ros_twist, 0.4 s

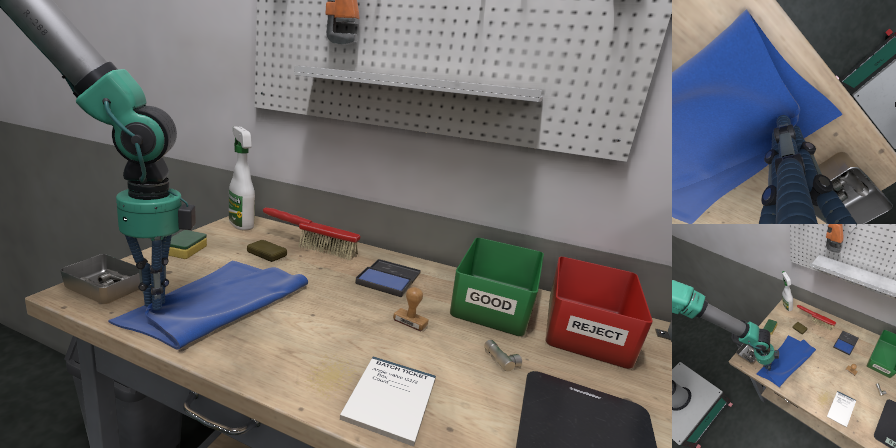R 693 430 33, 0 0 -100, -2 -100 0, 7. Camera 1276 -103 468, -39 86 -34, 90 44 8

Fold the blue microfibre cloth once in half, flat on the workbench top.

twist: {linear: {x: 0.000, y: 0.000, z: 0.004}, angular: {x: 0.00, y: 0.00, z: 0.00}}
gripper: {position: 0.032}
